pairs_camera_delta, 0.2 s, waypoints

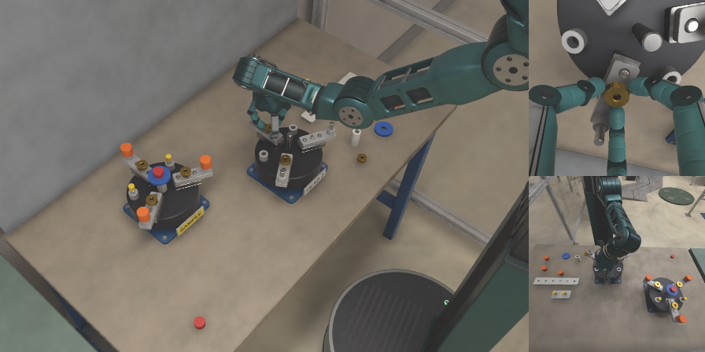R 17 -132 1459, -1 60 80, -76 52 -40, 31, tips 0 -24 152, 20 12 152, -21 12 152. Camera 1221, 1 -60 -80

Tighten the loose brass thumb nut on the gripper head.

position x=+0 y=+0 z=+0 rotation rx=+0.2 ry=-23.5 rz=-31.3 grip=+2 thumb thumb_x=+0 thumb_y=+0 thumb_z=+0 index index_x=+1 index_y=+1 index_z=+1 middle middle_x=-1 middle_y=+0 middle_z=+1
